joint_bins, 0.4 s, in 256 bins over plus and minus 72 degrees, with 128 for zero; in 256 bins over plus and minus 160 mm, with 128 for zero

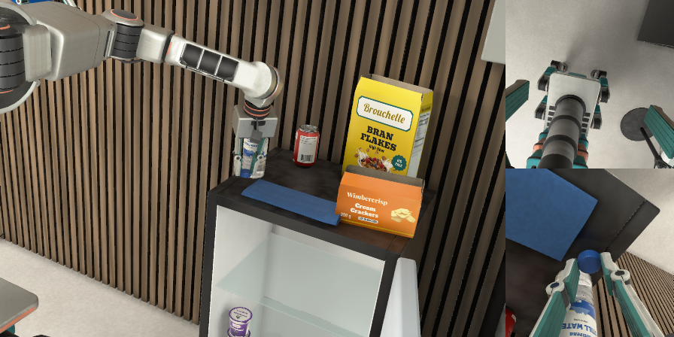R joints 90 -9 104 79 73 99 35, 616 -505 890, 21 19 -96, -68 73 -1, 30. L joints 119 6 -87 90 -101 117 -132, 417 -39 1188, 0 0 -100, 0 -100 0, 144. Torso joints 314. Camera -589 -1111 1482, 82 40 -40, 47 -88 9

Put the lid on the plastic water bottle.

146 137 129 117 97 144 100 0 127 128 128 128 128 128 128 255 130
